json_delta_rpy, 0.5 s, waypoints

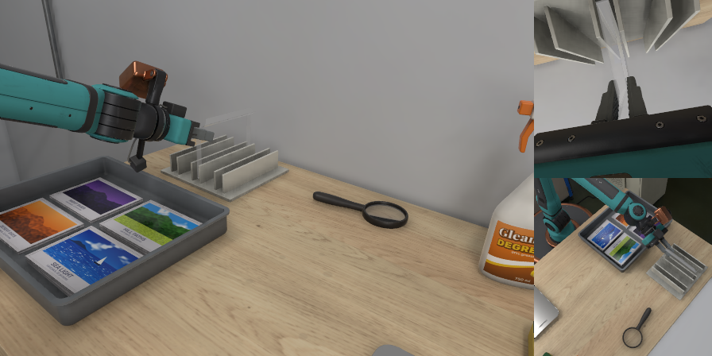R 846 118 109, 92 0 -40, 0 100 0, 13. Camera 278 -505 400, 71 56 -42, 63 -78 2

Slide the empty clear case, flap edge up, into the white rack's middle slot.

{"arm": {"position": {"x": -0.5, "y": 0.0, "z": -4.8}, "rotation": {"roll": 0.0, "pitch": 0.3, "yaw": 0.0}, "grip": 0.08}}
